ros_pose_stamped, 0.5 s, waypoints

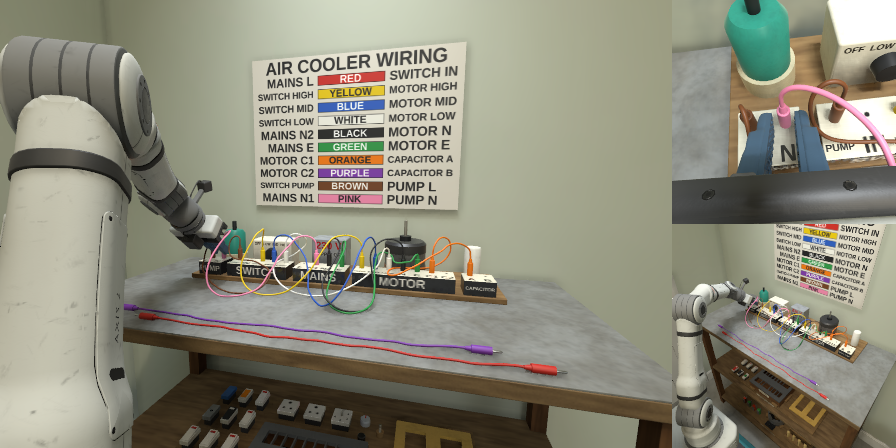R 680 260 72, 76 -4 -65, -6 -100 0, 17. Camera -55 -208 248, 97 22 -14, 22 -97 0
pose: {position: {x: 0.6796, y: 0.2595, z: 0.0725}, orientation: {x: 0.907, y: -0.026, z: 0.421, w: 0.013}}
gripper: {position: 0.0171}

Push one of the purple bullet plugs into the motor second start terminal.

pose: {position: {x: 0.6048, y: 0.2612, z: 0.1574}, orientation: {x: 0.933, y: -0.242, z: 0.257, w: -0.068}}
